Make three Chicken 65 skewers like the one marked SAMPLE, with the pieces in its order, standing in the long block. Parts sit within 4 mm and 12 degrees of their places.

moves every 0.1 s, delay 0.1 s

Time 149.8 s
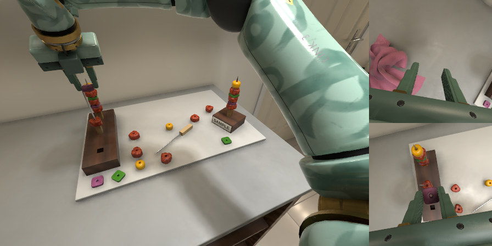C539 R435548344483591538592500540027e518500319 L361543275472591531574500567044e376534198 E463539

R493500495500503500500
R498500498
hold
hold
R497500508
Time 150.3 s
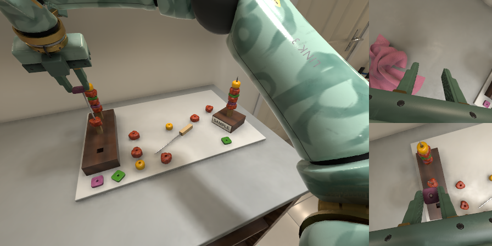C539 R432548342484591539593500536027e512501316 L361543275472591531574500567044e376534198 E463539

R494501515
R494502515
R496502510
R498504505
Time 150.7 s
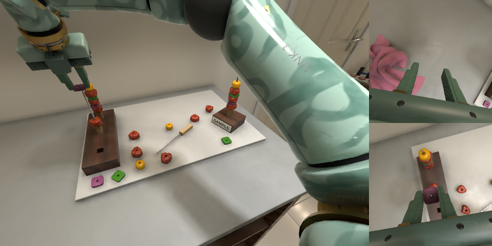C539 R429549347485591539593500537027e510503316 L361543275472591531574500567044e376534198 E463539

R500506501501500500500
R500508500
R500511500
R501517500
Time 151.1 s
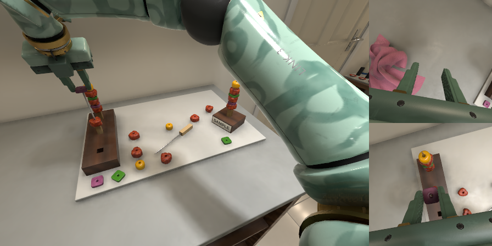C539 R429552348485591539593500537027e509505317 L361543275472591531574500567044e376534198 E463539

R501524500
R500532500
R500538499
R501535499
